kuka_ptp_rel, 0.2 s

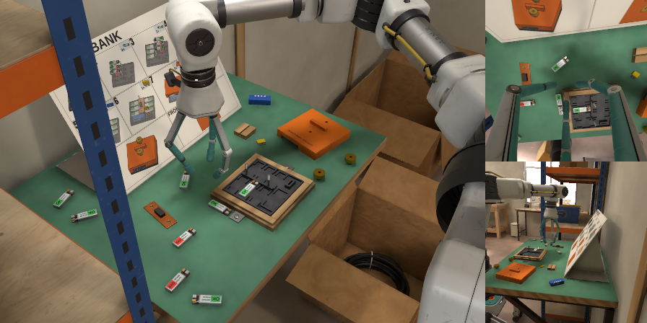R joints 109 44 -97 95 -81 91 2, 553 -156 916, 0 0 -100, -67 -75 0, 44, tips 0 -28 200, 25 14 200, -25 14 199. Torso joints 257. Camera 94 429 1582, 40 -63 -66, -85 -53 -1

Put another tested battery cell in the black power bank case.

PTP_REL {A1 -0.44, A2 -1.71, A3 -0.21, A4 -3.81, A5 0.07, A6 -0.08, A7 5.72}
GRIP(44.5)
